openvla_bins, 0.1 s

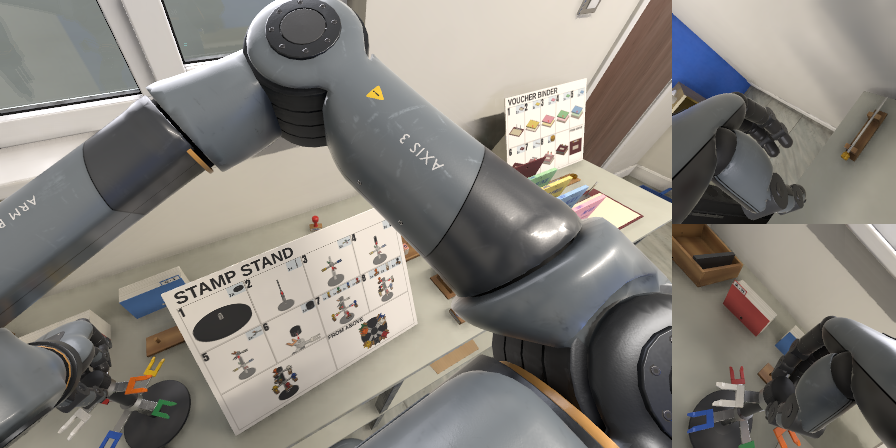R -332 214 382, 0 70 71, -66 -53 53, 20, tips 15 25 123, 25 62 125, 6 61 124, -13 42 58. L -549 265 249, 0 70 72, -8 -71 70, 42, tips 16 -18 123, 26 -76 124, 6 -76 124, -13 -40 67. Base. Camera 625, 0 -70 -72

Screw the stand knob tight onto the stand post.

128 128 128 128 142 143 15 128 128 128 128 128 128 128 128 128 128 128 128 128 128 128 128 128 128 111 128 128 128 128 128 128 128 128 128 128 128 128 128 128 128
